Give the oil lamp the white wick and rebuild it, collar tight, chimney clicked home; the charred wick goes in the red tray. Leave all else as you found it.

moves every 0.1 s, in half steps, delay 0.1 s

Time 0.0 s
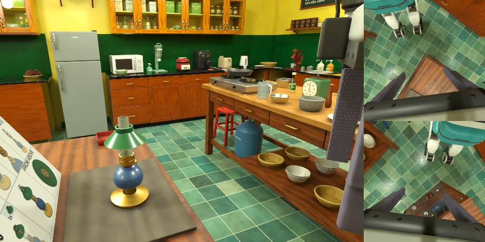C518 R601545375500600500455500411128e656511413 L542536306500600500455500411128e569502244

hold
R500496500 L500496500
R500482500e500482500 L500482500e500482500
R500466500e500466500 L500466500e499466498
R502454499e500456500 L500454500e500456500
R500448500e499454498 L500448500e502454503
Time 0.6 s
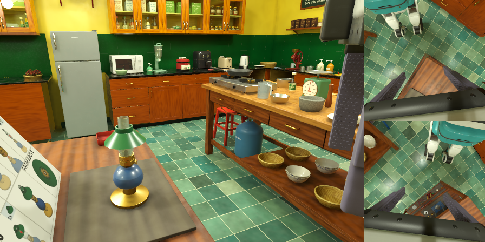C518 R601538375500600500455500411128e656505413 L542529306500600500455500411128e569496245

R500450500e499454498 L500450500e502454503
R500456500e499456498 L500454500e501456502
R500460500e500458500 L500460500e500458500
R500460500e500460500 L500462500e499460498
R500464500e501462502 L500466500e498462497
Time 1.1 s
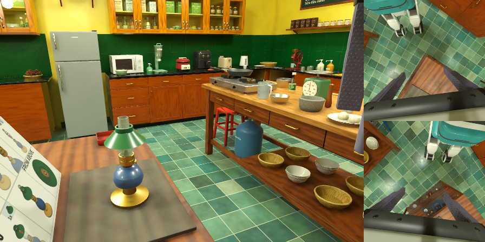C518 R601527375500600500455500411128e656495412 L542517306500600500455500411128e569486245

R500476500e502468503 L500474500e496466495
hold
hold
hold
R500496500
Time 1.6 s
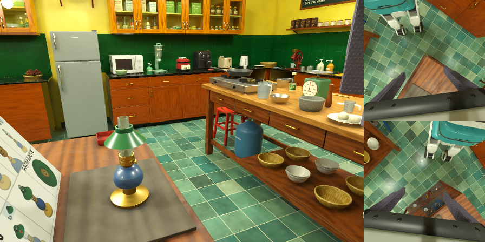C518 R601523375500600500455500411128e656489413 L542513306500600500455500411128e569480244

hold
B501500499
B505500494
B512500486
B521500476
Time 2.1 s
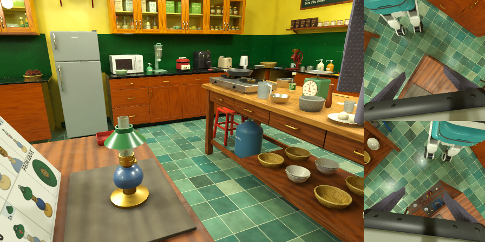C518 R601522376500600500454500411128e656489413 L542513308500600500454500411128e568480245

B529499466
R498502504 L498502504 B537498457
B544498449
B549498442
L498500504 B554497435
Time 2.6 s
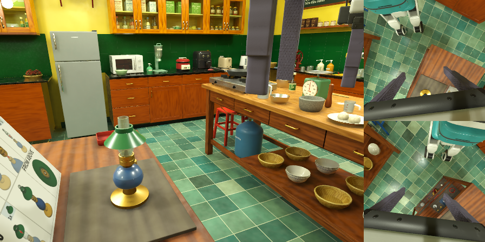C518 R599522396500600500440500420128e659489423 L530513339500600500440500420128e548480269

L500500503 B559496430
B563495426
B565495423
R501500502 B567495421
R503500500 B567495421
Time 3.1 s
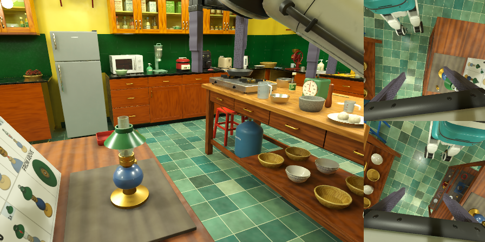C518 R603522432500600500420500439128e668489441 L520513396500600500420500439128e519480323

B566495421
B565495423
B562496426
B559497431
B554497436
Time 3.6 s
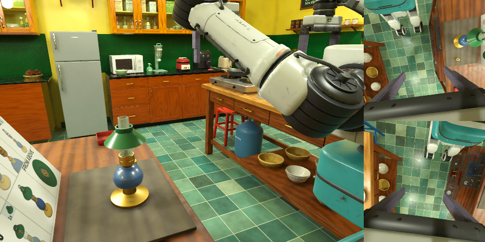C518 R618523467500600500406500465128e683489456 L529513457500600500406500465128e506479388

B549497442
B543498450
B536499458
R498498497 L498498497 B528499466
R498498497 B520499475
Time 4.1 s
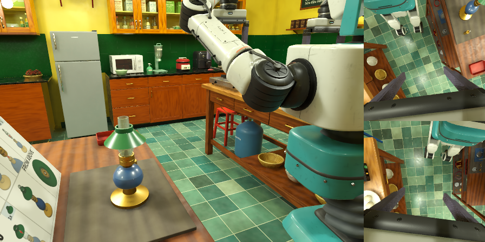C518 R635523489500600500401500485128e698489465 L545513497500600500401500486128e510479440

B512500485
L498500497
B501500504
B501500511
R498500501 B503500517
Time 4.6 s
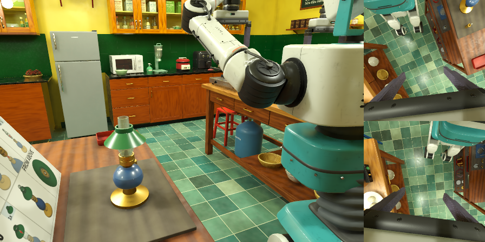C518 R635522491500600500401500487128e698489467 L546513500500600500401500487128e510480444

B504500523
L497500500 B505500530
B505500537
B506500542
R498500501 B507501548
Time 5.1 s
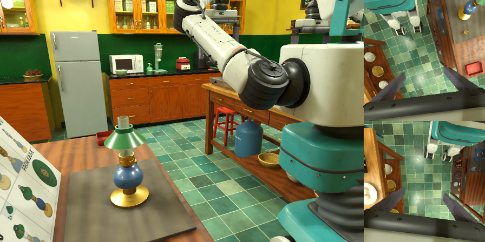C518 R623522496500600500403500476128e690489477 L533513496500600500403500476128e504480437

B508501553
B508500558
R499500498 L499500498 B508500563
B509501568
B510501571
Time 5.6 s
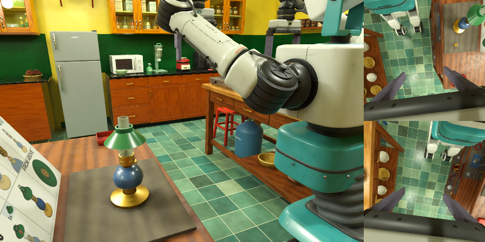C518 R598522501500600500410500455128e667489497 L510513481500600500410500456128e494480418

B511501574
B511501577
R500500500 B511501580
B511500581
L499500498 B511500582
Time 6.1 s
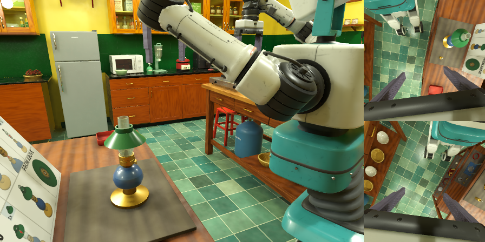C518 R562522499500600500427500431128e631489515 L484513454500600500427500431128e488480390

B511501583
B512501583
B512501583
B511501582
B511501580
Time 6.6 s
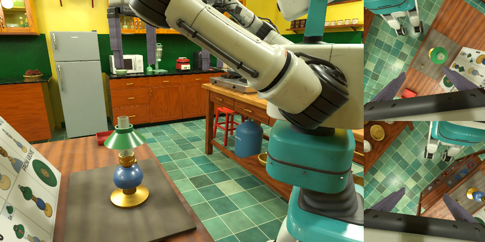C518 R526523485500600500453500412128e587489522 L466513418500600500453500412128e490480358

B511501578
B511501575
B510501572
B509500569
B509500565
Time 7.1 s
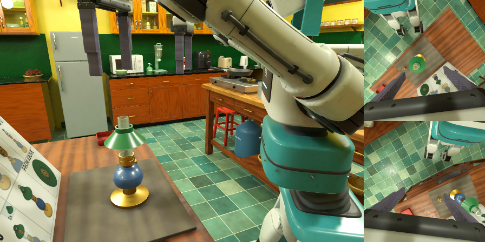C518 R499523463500600500480500402128e546489516 L461513382500600500480500402128e502480331

B508500560
B508501555
B507501550
B506500545
R501500502 L500500503 B505500539
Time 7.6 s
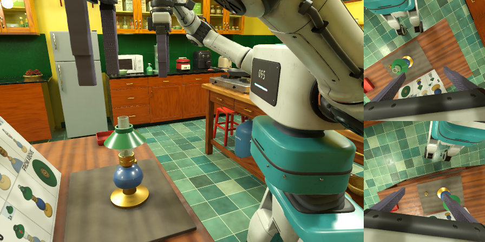C518 R483522441500600500503500400128e513489501 L465513353500600500503500400128e518480311

B505500532
B504500526
B503500519
R501500502 B502500513
L500498503
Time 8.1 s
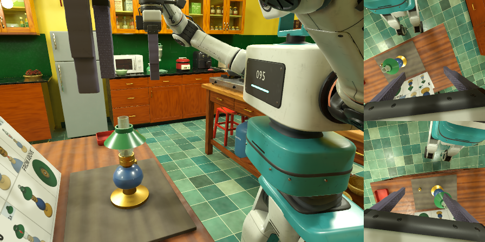C518 R478522432500600500512500401128e502489494 L468513342500600500512500401128e524480305

hold
hold
hold
R500500500
hold
hold
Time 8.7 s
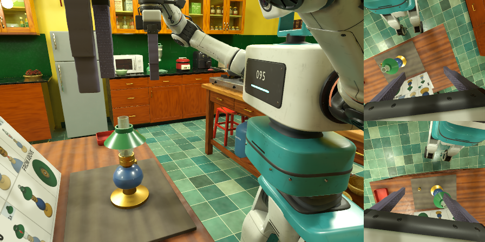C518 R478522432500600500513500401128e502489494 L468513342500600500512500401128e524480306

R493506488500500500460e501490492 L503510508506492498492e505500494
R485512471500500500460e500480480 L509522515514482495500e511500484
R473520448500500500460e499470463 L510530520520476493500e516498478
R462528431e496464445 L513534523521472491500e515504473
R455534418498500501460e484480429 L513536523523470490500
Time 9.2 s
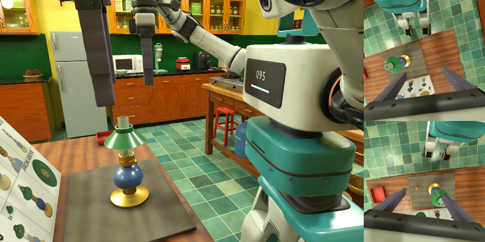C518 R474526424501600500513500401110e502485489 L469518346503599511527509404120e526479303

R453538413498500501469e474500419 L511534524523472490500
R454538414 L509534525521472491500
R459534423 L509532525521472491500
R469524443 L511532524523472490500
R479516463 L511532524523472490500
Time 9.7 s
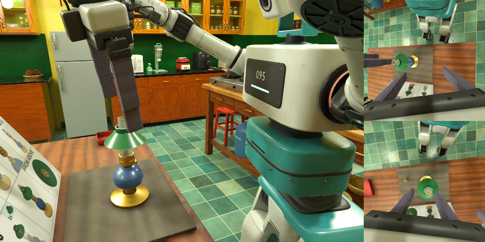C518 R462535402501600500513500401068e496484468 L472528353506595532553524419120e529485294

R489508483 L511532524521472491500
L511532524521472491500
L509532525521472491500
L508532524521472491500
R499500498 L507532522521472491500
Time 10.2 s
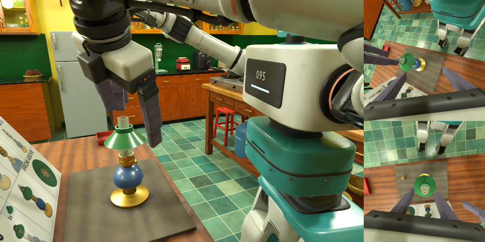C518 R460537399500600500513500401068e495486463 L475537360502586552575533442120e534494284

L507532522523472490500
L507532522523474490500
L506532521521472491500
L504530522521472491500
L504532522521472491500
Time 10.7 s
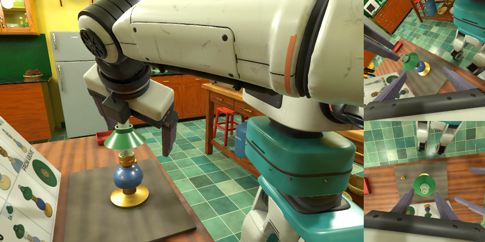C518 R460537398500600500513500401068e495486463 L477546366492574567589535472120e541503276

L503532520521472491500
L502532519521472491500
L499532518521472491500
L499534518521472491500
L499534518521472491500
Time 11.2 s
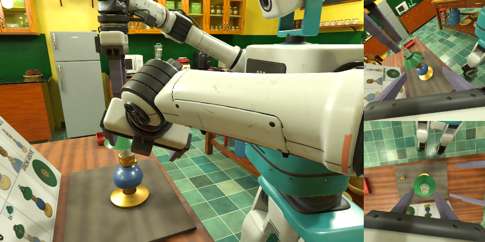C518 R460537398500600500513500401068e495486463 L477555371478560577596529504120e548510270

L498532517521472491500
L498532517521472491500
L495534516521472491500
L492534516521472491500e495500504
L492534516521472491500
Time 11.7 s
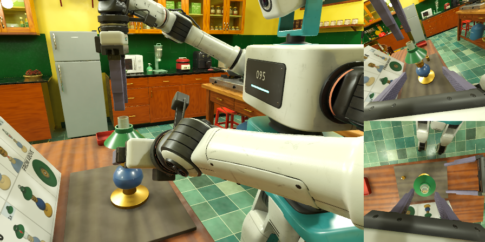C518 R460537398500600500513500401068e495486463 L476564376461546580592517535120e552516268

L492532516521472491500
L491532515521474491500
L490538513518476494500e454486523
L488542514514480495500e454510523
L490540513e468528514
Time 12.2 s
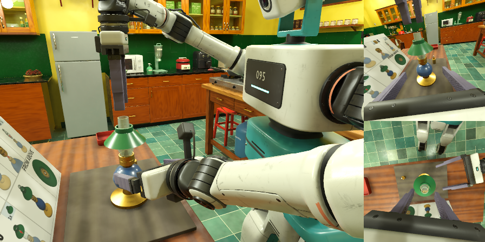C518 R460537398500600500513500401068e495486463 L474574381445535576581502558120e544511272

L492532509502496499500e483534508
L496516505e494522502
L498506501
hold
L500500500
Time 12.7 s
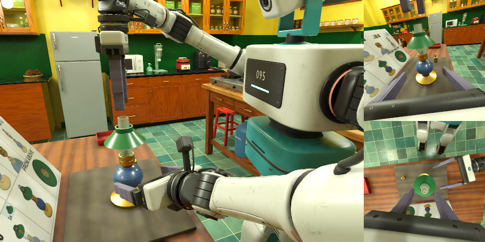C518 R460537398500600500513500401068e495486463 L472580382443534575579500561120e539517274

R500502500500500500503 L500500503
R502516499 L495504509
R502534499 L485508519500500500492
R502552499 L473514534
R500564500500500500496 L463520546
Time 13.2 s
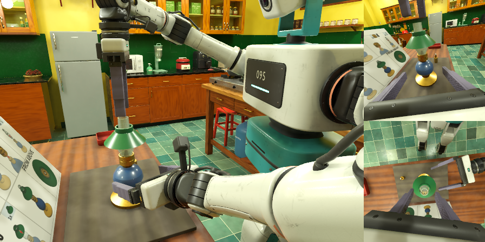C518 R460542398500600500513500401071e494487464 L470581385443534575579500561120e536518276

R500556500 L457524558
R501538502 L455528563
R500518500 L459524554
L467520543
L476512531
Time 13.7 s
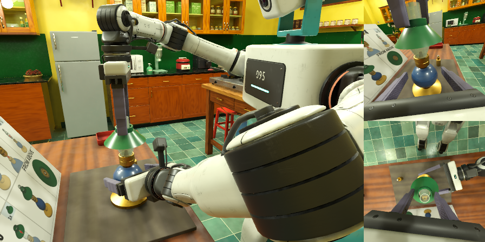C518 R460553398500600500513500401067e492493466 L459587401443534575580500561112e520522290

L485510519
L492506509
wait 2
R500500500500500500470 L502500499500500500464
L500500500
hold
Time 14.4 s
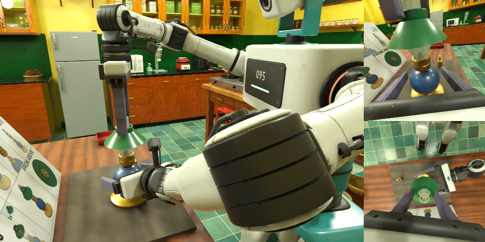C518 R460553398500600500513500401067e492493466 L456589404443534575579500561112e516524296

hold
hold
hold
hold
hold
R500500500500500500490
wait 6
R500484500
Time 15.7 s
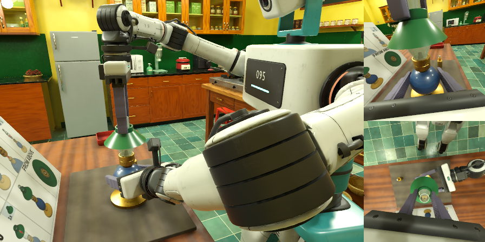C518 R461553398500600500513500401045e492493466 L456589404443534575579500561085e516524296

R500462500500502500500
R500434500500516500500
R500414503500532500500e521454484
R497416515500538500500
R492432532500538500500
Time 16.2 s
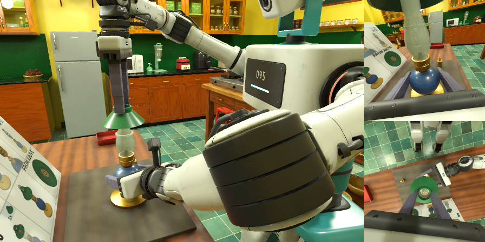C518 R460535399500600500493500400045e496484464 L456589404443534575579500561085e516524296

R481462560500538500500
R475490585502538499500
R471518598502538499500
R470536599500538500500
R472548595500538500500e510520573
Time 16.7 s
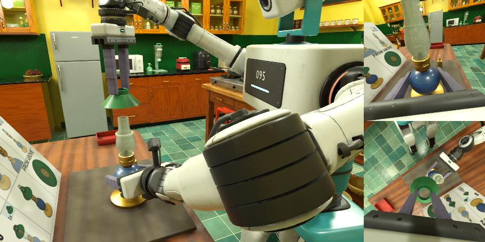C518 R454533419500600500461500408045e498483475 L456589404443534575579500561085e516524296

R474554591500538500500e513520566 Le496490505
R473560586500538500500
R473568583500538500500
R477574578503538500500
R479576574503538500500
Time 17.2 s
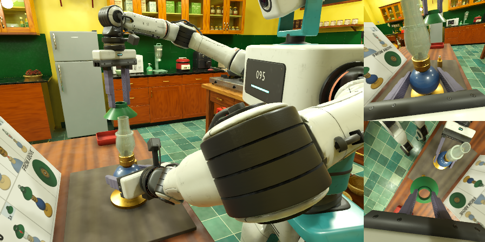C518 R447549443500600499430500428045e501491493 L456589404443534575579500561085e516523296

R478580570500538500500
R480586566500540500500
R482592559500538500500
R483594551501538502500e504534522
R486598541501538502500e502534516
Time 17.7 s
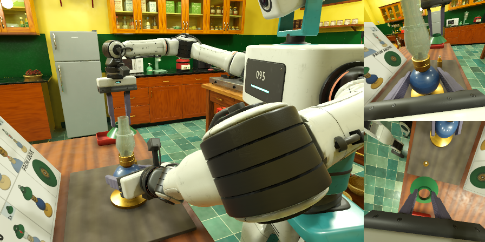C518 R442573461501600500409501459045e503502504 L456589404443534575579500561085e516523296

R492598532500538500500e500532510
R495588519498538501500
R497570510500538503500
R498546504501538502500
R499526498500536500500
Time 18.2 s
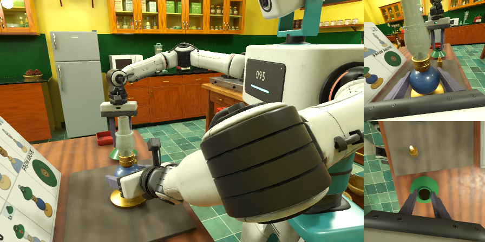C518 R440597468500600500400500498045e502511505 L456589404443534575579500561085e516523296

R499514498500522500500
R500508500
R500504500
hold
hold
R500502500500500500522
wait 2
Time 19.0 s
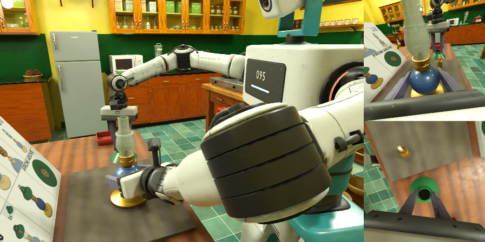C518 R440600468500600500400500508045e501512505 L456589404443534575579500561085e516523296

hold
hold
hold
R500494500500508500500
R500486500500524500500
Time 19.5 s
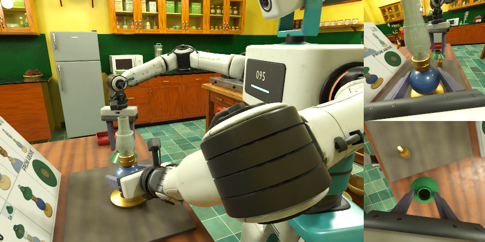C518 R440600468500600500400500509067e501512505 L456589404443534575579500561085e516523296

R500476500500536500500
R500466500500538500500
R502446496500538500500
R501420492500538500500
R505404484500538500500
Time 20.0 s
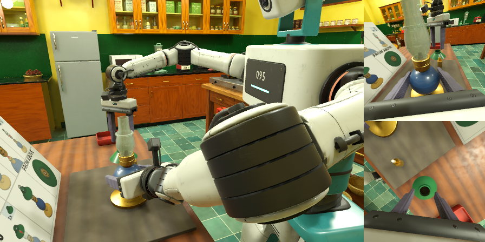C518 R440589467500600500409500541067e502509506 L456589404443534575579500561085e516523296

R510398470499538498500e505450486
R513402457499538498507
R516408445500538500500
R518416435502538499500
R521422426502538499500
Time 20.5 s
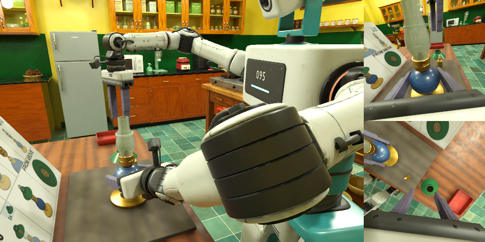C518 R443562456499600500430500571067e504496502 L456589404443534575579500561085e516523296

R524430419500538500500
R525438415500538500500
R526448409499538498500e493458442
R527456404499540498500
R530464401500540500500
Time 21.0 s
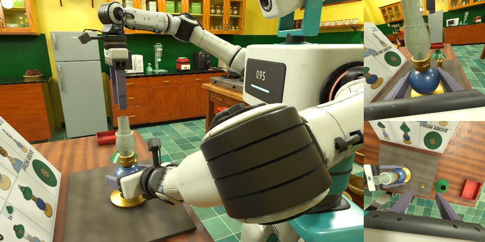C518 R450545433500600500460500592074e502485489 L456589404443534575579500561085e516523296

R530474398500538500500
R530488398500538500500
R530502398497538500500
R526522412497538500500
R517546437500538500500
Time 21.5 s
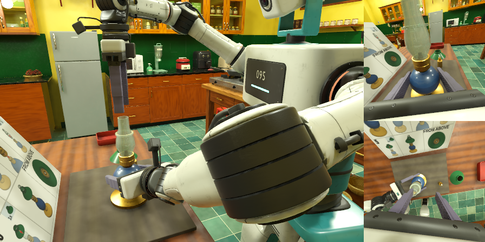C518 R459541405500600500496500600074e500478469 L456589404443534575579500561085e516523296

R509564463500538500500e493508475
R503576485498538501500e492512493
R500578497498538501500e491516502
R500568500497538500500
R500550500499530498500
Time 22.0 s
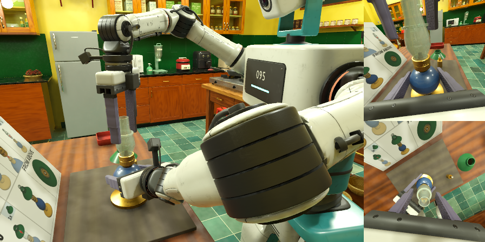C518 R461561398500600500536500593074e497482462 L456589404443534575579500561085e516523296

R501536502500514500500
R500522500
hold
hold
R500498500500500500464
hold
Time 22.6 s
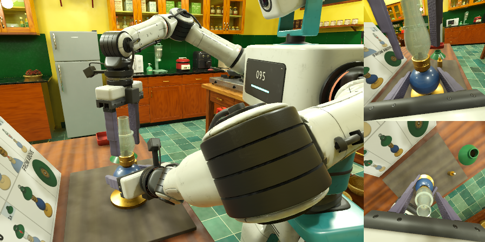C518 R461567398500600500542500591074e496484462 L456589404443534575579500561085e516523296

hold
hold
hold
hold
hold
hold
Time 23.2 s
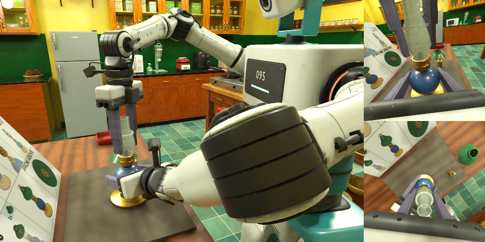C518 R461567398500600500542500591050e496484462 L456589404443534575579500561085e516523296

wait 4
R500496500
R500490500
R500480500
R500474500
R500472500
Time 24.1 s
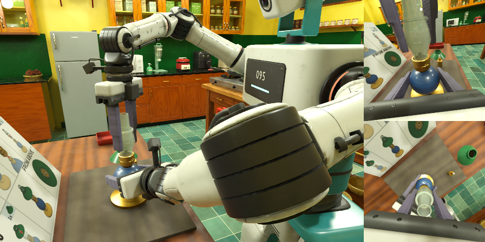C518 R461564398500600500542500591050e497483463 L456589404443534575579500561085e516523296

R500474500
R500484500
hold
hold
hold
R489494506500514500500
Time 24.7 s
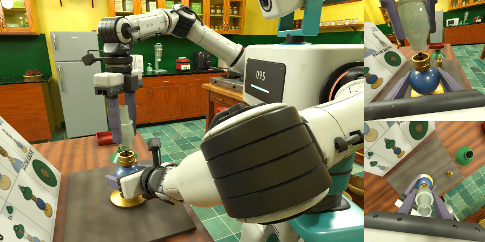C518 R461559398500600500542500591050e498481463 L456589404443534575579500561085e516523296

R477490513500528500500
R457502526500534500500
R440518536500534500500
R430538544500534500500
R428554545501534502500
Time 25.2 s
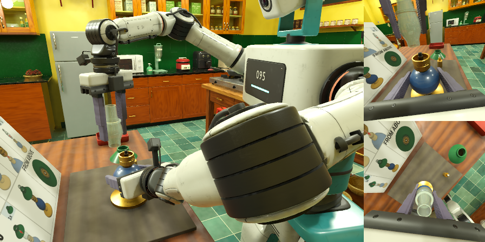C518 R448562406501600500567500574050e495485463 L456589404443534575579500561085e516523296

R435570540501534502500
R444580533500532503500
R455590524500532503500
R468594517501534502500e479562496
R480588510501534502500e485554497
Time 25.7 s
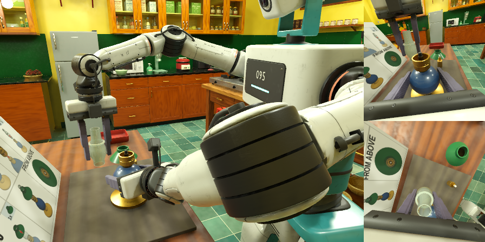C518 R434585414500600500587499549050e489500461 L456589404443534575579500561085e516523296

R492574506498534501500e487544500
R497552502498532501500e491534502
R498532501500530500500e496524501
R502518499500520500500
R502512499
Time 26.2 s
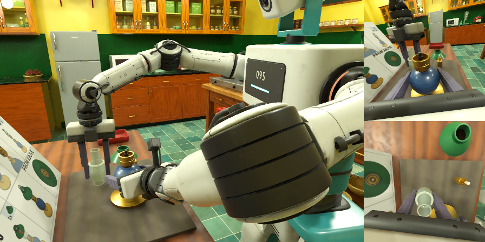C518 R433598415500600500597500523050e488509461 L456589404443534575579500561085e516523296

hold
hold
R500502500500500500524
hold
hold
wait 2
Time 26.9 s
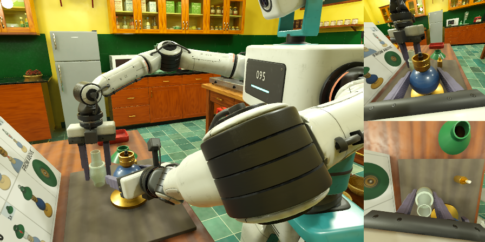C518 R433599415500600500597500522062e487509461 L456589404443534575579500561085e516523296

hold
R499496498
R500480500500502500500
R500456500500504500500
R500424500500504500500
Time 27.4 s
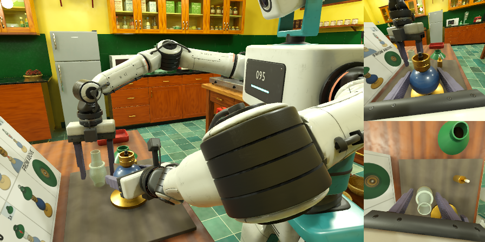C518 R433594415500600500598500521074e488507462 L456589404443534575579500561085e516523296

R502402499500504500484
R511402494500506500500
R523414487502506499500
R539428478502506499500
R554440466
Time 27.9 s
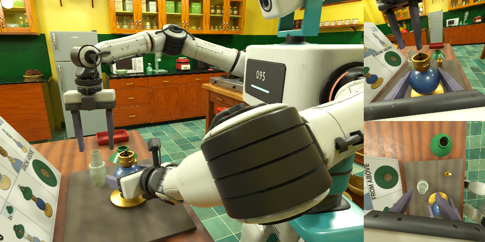C518 R436572413499600500599500517062e491496463 L456589404443534575579500561085e516523296

R564454461499504498500
R568468458499506498500
R570484456499506498500
R567498459502506499500
R551518468502506499500
